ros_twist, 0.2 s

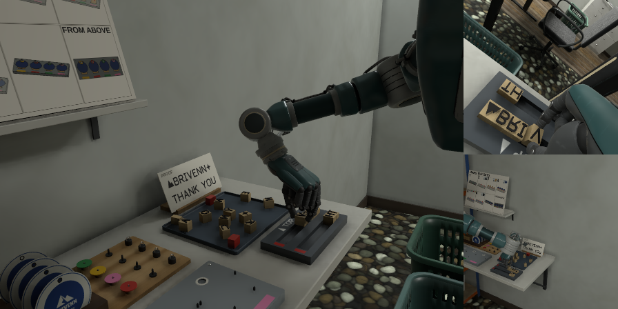R 339 -336 44, -1 0 -100, -100 8 1, 10, tips 15 29 124, 15 64 126, 6 45 62, -11 43 56, -22 42 51. Base. Camera 87 390 412, 49 -83 -29, -87 -50 -3

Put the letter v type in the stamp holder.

twist: {linear: {x: 0.000, y: -0.002, z: -0.008}, angular: {x: -0.02, y: 0.03, z: 0.04}}
gripper: {position: 0.000}
thumb: {thumb_x: 0.000, thumb_y: 0.000, thumb_z: 0.000}
index: {index_x: 0.000, index_y: 0.000, index_z: 0.000}
middle: {middle_x: 0.000, middle_y: 0.000, middle_z: 0.000}
ring: {ring_x: 0.000, ring_y: 0.000, ring_z: 0.000}
little: {little_x: 0.000, little_y: 0.000, little_z: 0.000}
cmd_vel: {linear: {x: 0.000, y: 0.000}, angular: {z: 0.00}}
